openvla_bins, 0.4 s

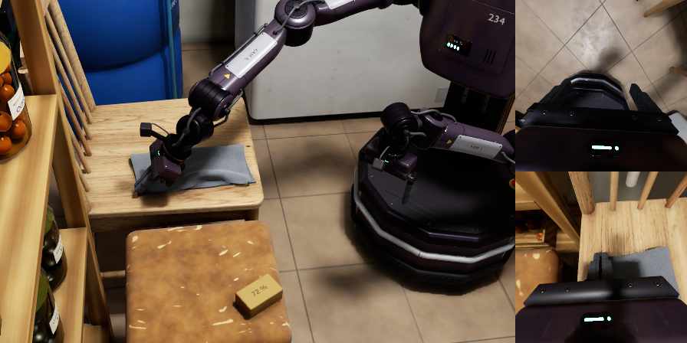R -274 34 1533, -65 62 43, -19 -69 70, 2. L 305 39 1588, -3 72 70, -80 -44 41, 110. Camera 1586, 3 -72 -70

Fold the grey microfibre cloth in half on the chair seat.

128 128 128 128 128 128 87 128 128 128 128 128 128 255
